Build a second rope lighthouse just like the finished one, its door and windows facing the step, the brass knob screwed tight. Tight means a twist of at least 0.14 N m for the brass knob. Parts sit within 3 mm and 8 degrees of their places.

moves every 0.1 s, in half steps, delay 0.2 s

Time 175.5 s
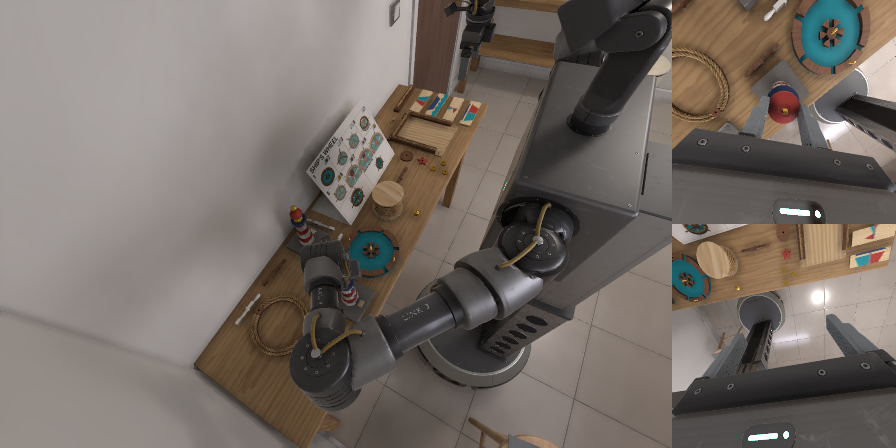C557 R578654479500600500547500588110e635579505 L476724346498596526599499512040e480637271

L494506501
L494506501
L496506502
L496506505
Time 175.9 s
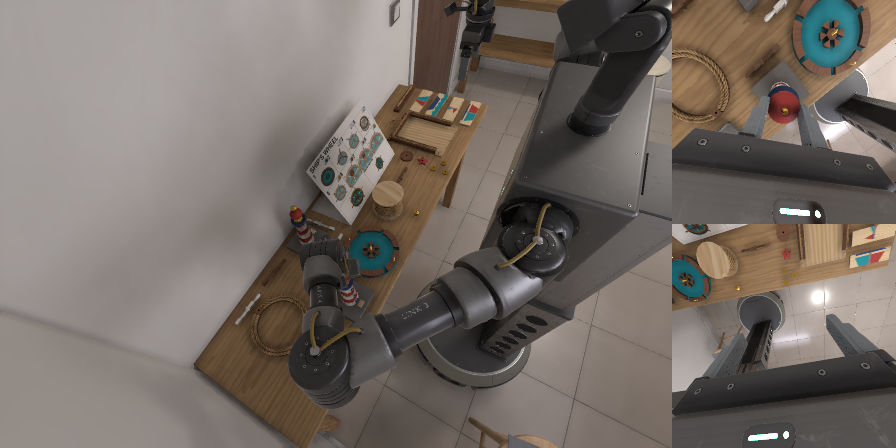C557 R578654479500600500547500588110e635579505 L476724347498597526599499512040e480637272

L499506504
L499504507
L499504507
L497504503
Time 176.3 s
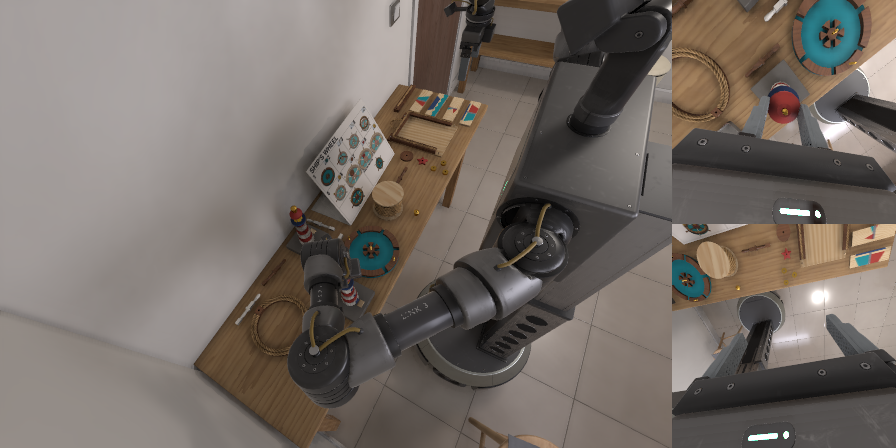C557 R578654479500600500547500588110e635579505 L476725347497597525599500512040e479637272

L499504502
hold
L497504500
L497506500
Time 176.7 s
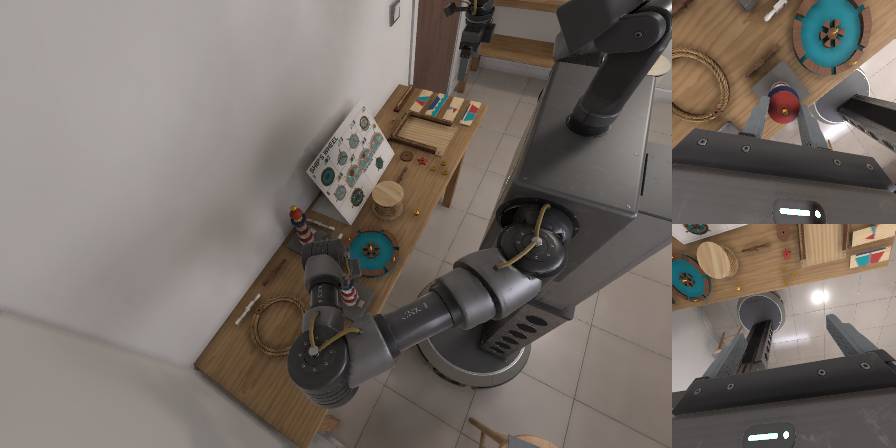C557 R578654479500600500547500588110e635579505 L477725347497597526599500512040e479637272

L499506502
L499506504
L501506506
L502504507
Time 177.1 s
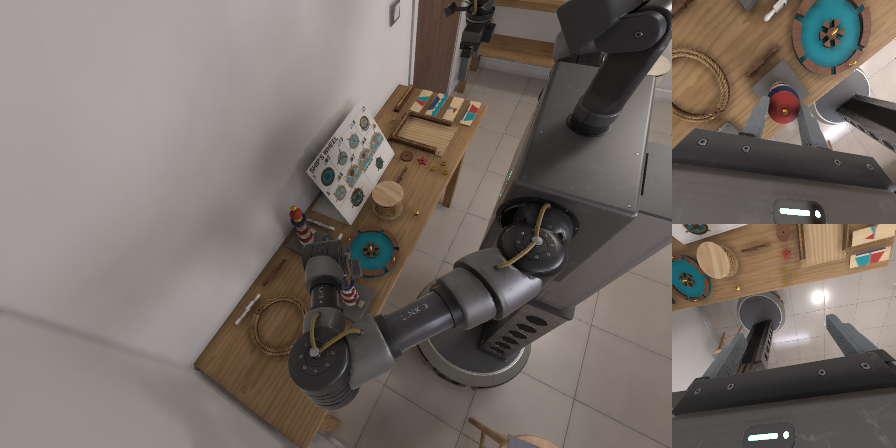C557 R578654479500600500547500588110e635579505 L477725347496597526599500512040e480638271

L504506508
L505506507
L506504505
hold
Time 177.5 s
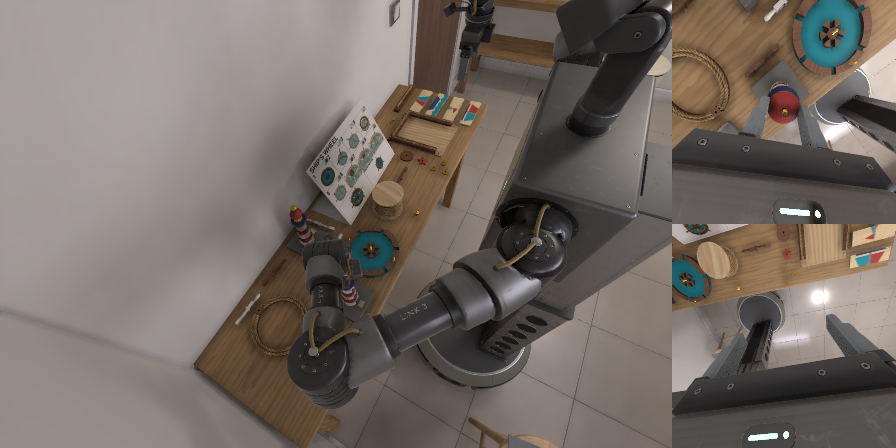C557 R578654479500600500547500588110e635579505 L477725347496597526599501512040e479638272

L507506501
L507506498
L508504496
L508504496
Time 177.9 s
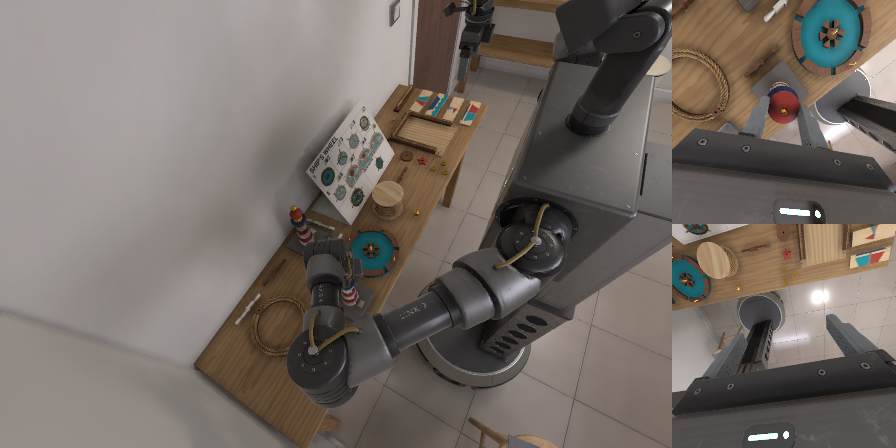C557 R578654479500600500547500588110e635579505 L477725347496597526599501512040e479638272

L508504496
L509506495
L511506493
L508506494
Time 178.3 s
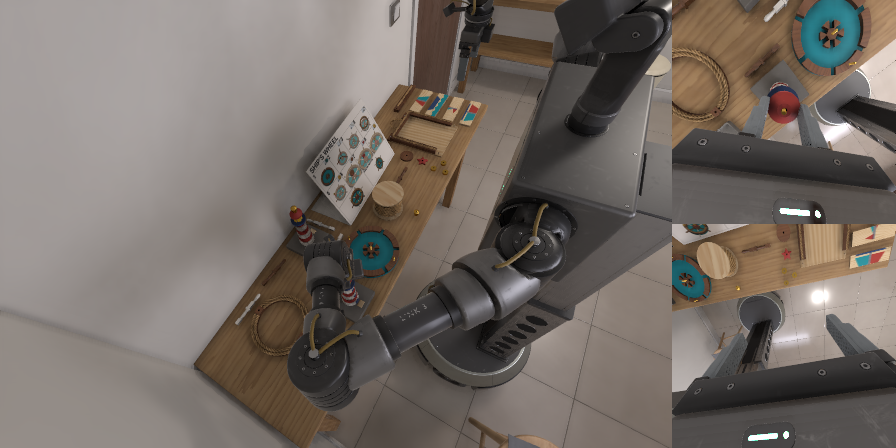C557 R578654479500600500547500588110e635579505 L478725347495596526599501512040e480638271

L506506492
L503506493
L502506491
L500506490
